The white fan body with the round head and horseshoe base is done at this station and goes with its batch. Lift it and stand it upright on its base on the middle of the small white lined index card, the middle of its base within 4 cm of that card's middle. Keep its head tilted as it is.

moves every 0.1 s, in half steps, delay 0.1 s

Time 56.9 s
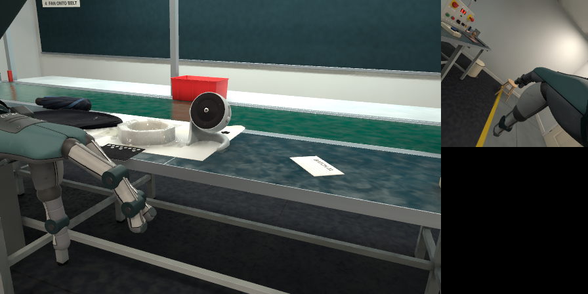C517 R474542324546588487581452466096t515488623i521606624m504606625e484445316

hold
R507500504500496500500
R519500512500492503500
R527498521501488504500
R533494529501486504500
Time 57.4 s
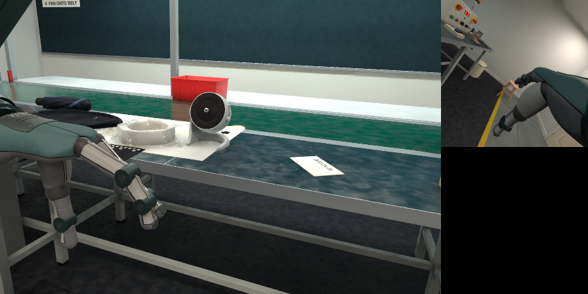C517 R477542326545588488583454469096t515488623i521606624m504606625e485444318

R536490535500484503500
R537488539499482504500
R540488545500480506500
R542486552500480506500
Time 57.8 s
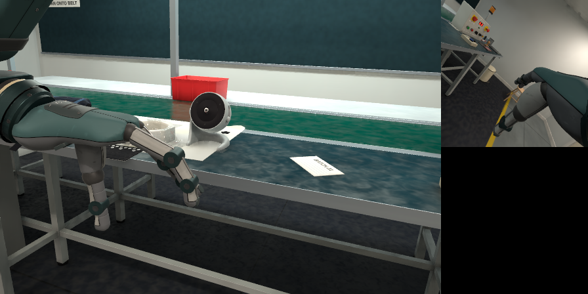C517 R485540334544590494588456480096t515488623i521606624m504606625e489436327

R540484556500478506500
R539482563500476506500
R536480569499476504500
R531478575499476504500
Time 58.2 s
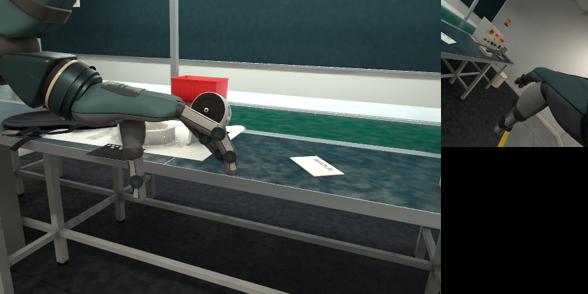C517 R494536347540592501591460495096t515488623i521606624m504606625e492425341

R527476579500476506500
R522474583500474506500
R517474586497474506500
R511472586497474506500
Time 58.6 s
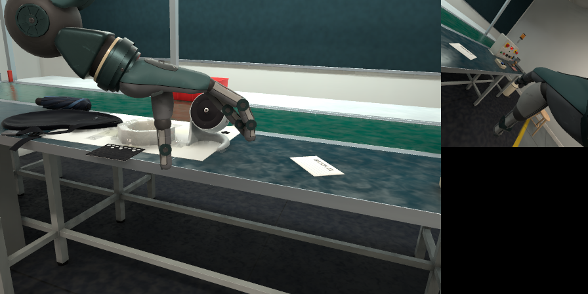C517 R499531364536593507592463514096t515488623i521606624m504606625e490413356

R504470588500476506500
R500468589500476506500
R494468589497474506500
R487468588497474506500
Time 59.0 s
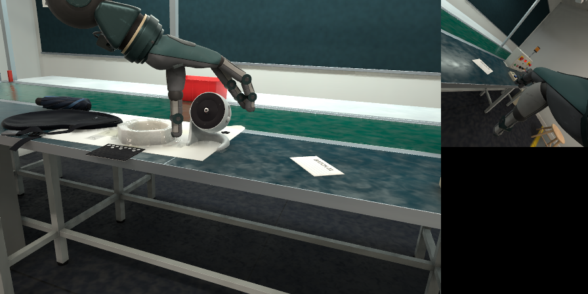C517 R500525383530595512589468531096t515488623i521606624m504606625e484401371

R481470585499476504500
R477470581499478504500
R474470575499478504500
R473470568497480503500
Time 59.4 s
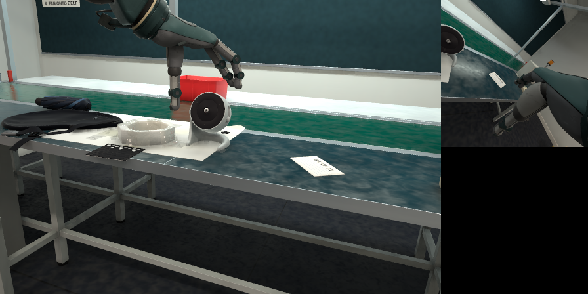C517 R496518401525596515583472547096t515488623i521606624m504606625e475390382

R471472561497482503500
R470474557497484503500
R471478550497484503500
R472480543499486501500
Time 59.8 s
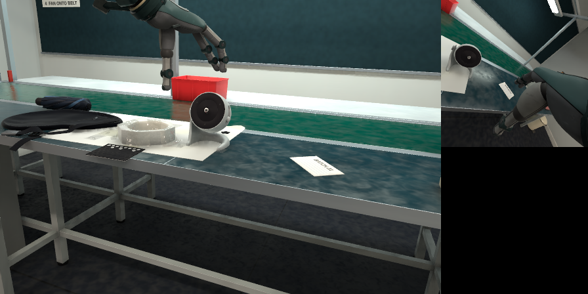C517 R490512413520597515577475559096t515488623i521606624m504606625e466381389

R479486530500492503500
hold
R497500503500498500500
R499500501
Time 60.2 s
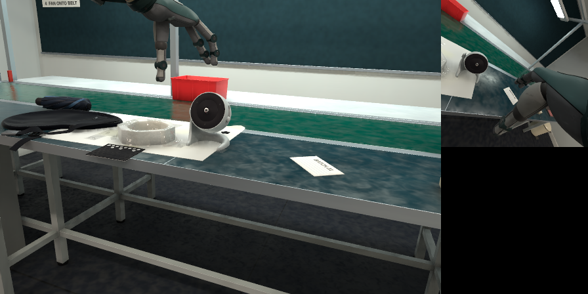C517 R487510418518597516574476563096t515488623i521606624m504606625e461378391

R499500501
R502500510
R506500523497496503500
R509498539496494504500
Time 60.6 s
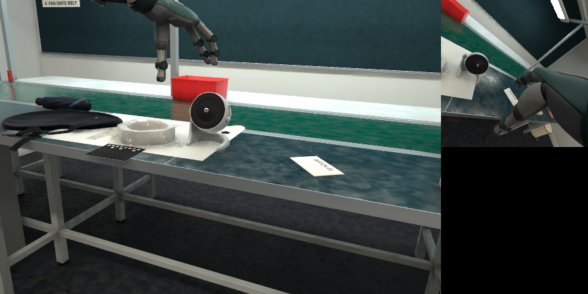C517 R487510420518597516573476564096t515488623i521606624m504606625e461378392

R509496551497492506500
R509492559496492504500
R509490565494490506500
R509492571494490506500
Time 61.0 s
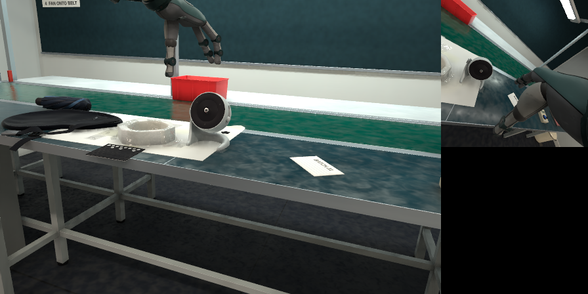C517 R489509431514598513570481569096t515488623i521606624m504606625e457376394

R509492573494490506500
R511490578494490506500
R512488582494490506500
R510490582494492506500
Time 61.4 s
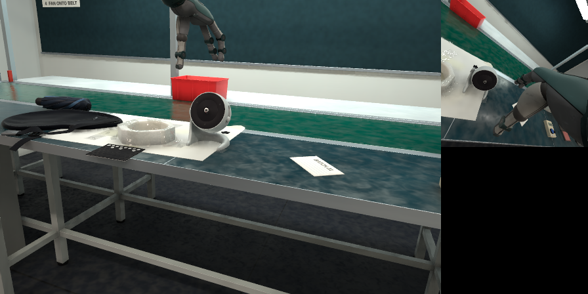C517 R492508448508599509565488575096t515488623i521606624m504606625e453375397

R508492581494492506500
R510492579494492506500
R510492579494492506500
R509492573493494504500
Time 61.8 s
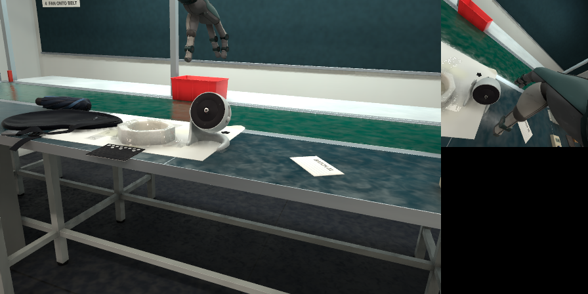C517 R494506465503600504561495579096t515488623i521606624m504606625e451378402

R509490571494494503500
R508490566494494503500
R508492561496496504500
R506494554497496503500
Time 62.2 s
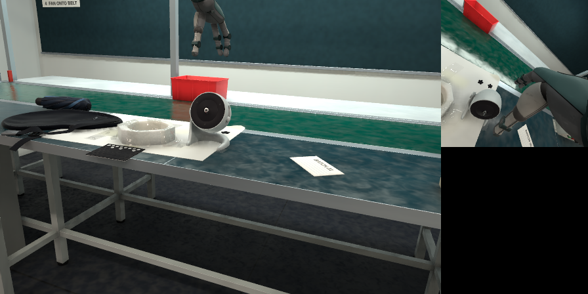C517 R496504480500600499557501582096t515488623i521606624m504606625e450384406

R506496545497496503500
R506496531
hold
R499500501
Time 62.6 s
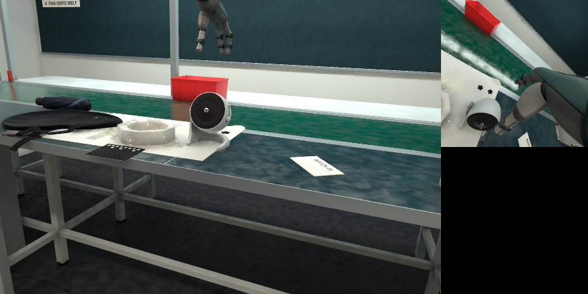C517 R498503488498600497556504583096t515488623i521606624m504606625e450390410

hold
hold
R500504500
R500514500e500516500
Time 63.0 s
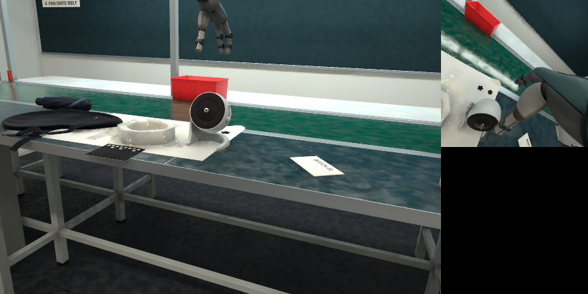C517 R497504488498600498556503583096t515488623i521606624m504606625e450390410

R499528499e500530500
R499542499e500542500
R500552500e501550501
R500554500e503552503
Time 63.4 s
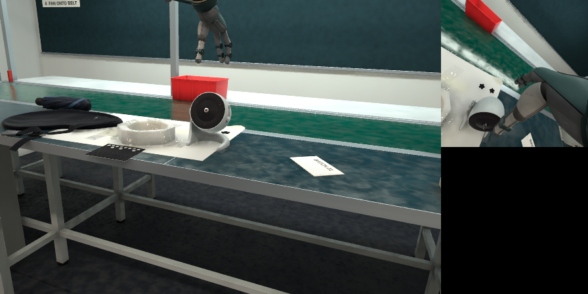C517 R497511488498600498556503583096t515488623i521606624m504606625e450396410

R500544500e501544501
R500538500e500540500
R501538499e500540500
R501538499e500538500
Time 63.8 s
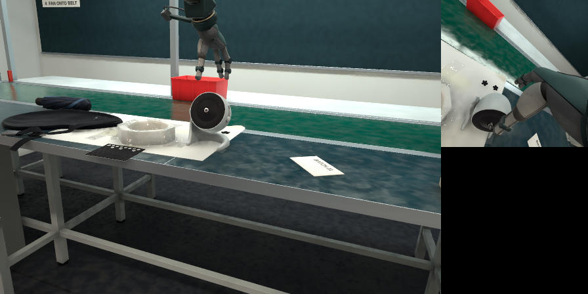C517 R497521488498600498556503583096t515488623i521606624m504606625e450406410

R500536500e500536500
R500536500e500536500
R500534500e500536500
R499526499e497530497
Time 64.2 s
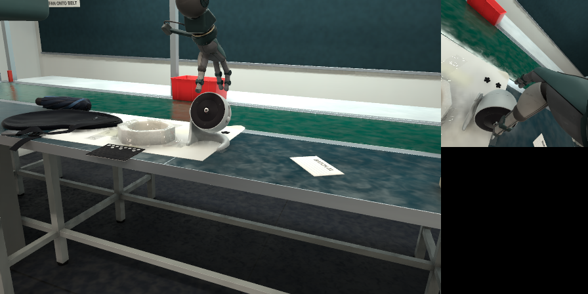C517 R497530488498600498556503583096t515488623i521606624m504606625e450414410

R499512499e497518497
hold
hold
hold
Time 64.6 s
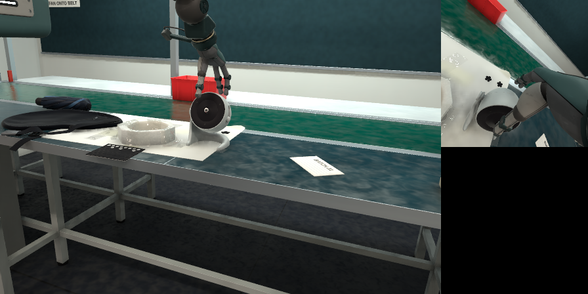C517 R497532488498600498556503583096t515488623i521606624m504606625e450418410

hold
R500508500
R500514500
R500518500
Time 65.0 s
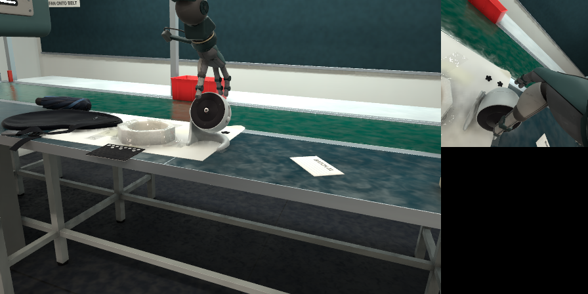C517 R497533488498600498556503583096t515488623i521606624m504606625e450419410

R499520501
R499522501
R497524500
R499522501500498500500
